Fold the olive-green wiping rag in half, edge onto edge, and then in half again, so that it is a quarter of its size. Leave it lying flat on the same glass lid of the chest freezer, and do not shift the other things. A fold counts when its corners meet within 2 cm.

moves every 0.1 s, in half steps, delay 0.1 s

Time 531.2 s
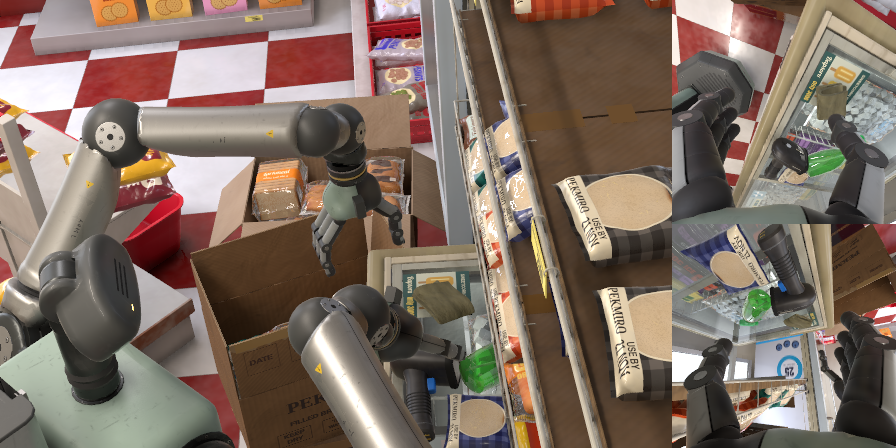C538 R495774532523579557407500538122t500429645i523569647m500569647r477569647e500737423 L477784601505600501596495527109t500563645i523437647m500437647r477437647e396711585

L457454501498504500500t500510500r500494500
L471472500i500494500m500495500r500494500
hold
Lt500502500r500498500
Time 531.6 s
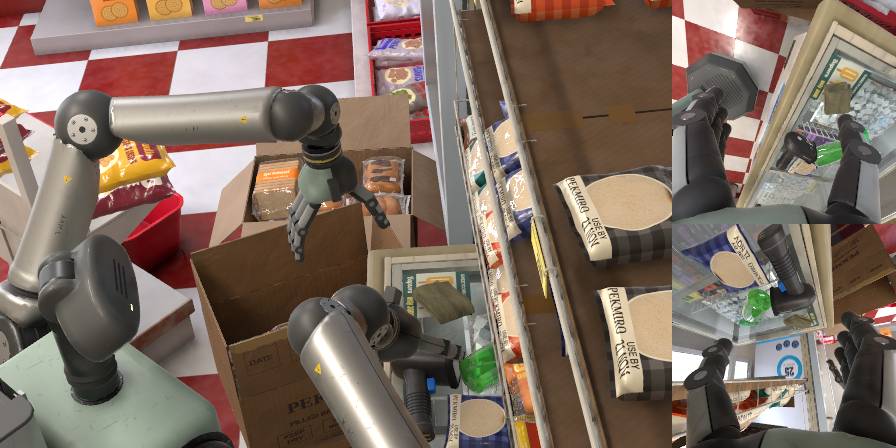C538 R495774532524579557407500538122t500429645i523569647m500569647r477569647e500737423 L470777601506600501596494526126t500574645i523427647m500428646r477428646e388706584

hold
hold
L496496501
hold
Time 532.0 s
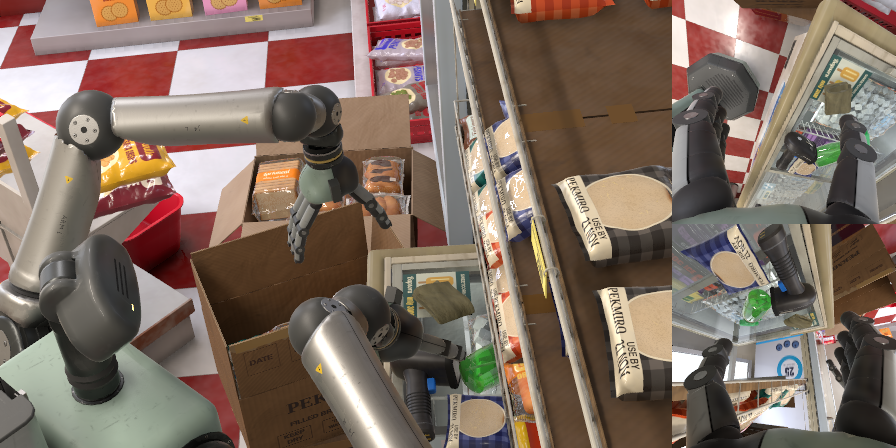C538 R495774532523579557407500538122t500429645i523569647m500569647r477569647e500737423 L470777601505600501596495526126t500576645i523426647m500426646r477426646e388706584

hold
L498500500
hold
hold
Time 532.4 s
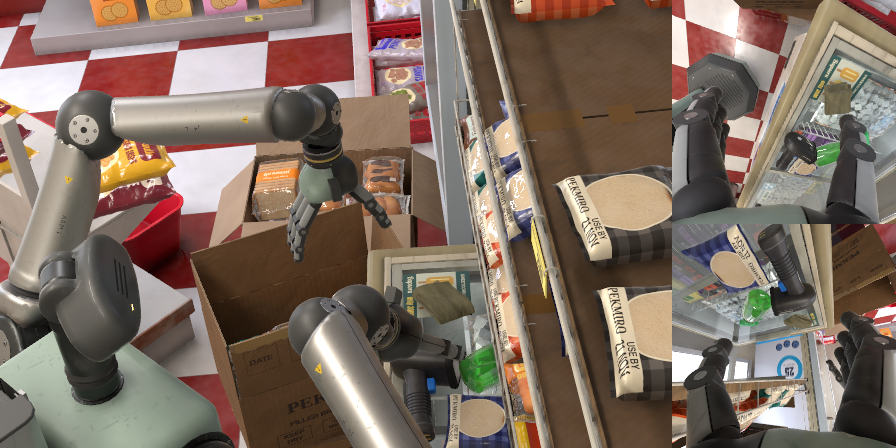C538 R495774532524579557407500538122t500429645i523569647m500569647r477569647e500737423 L470777601505600501596495526126t500576645i523426647m500426646r477426646e388706584

hold
hold
hold
hold
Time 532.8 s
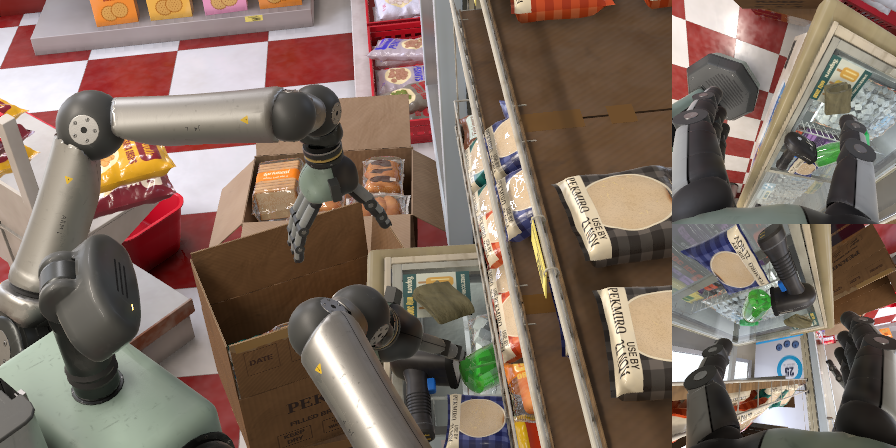C538 R495774532524579557407500538122t500429645i523569647m500569647r477569647e500737423 L470777601505600501596495526126t500576645i523426647m500426646r477426646e388706584

done
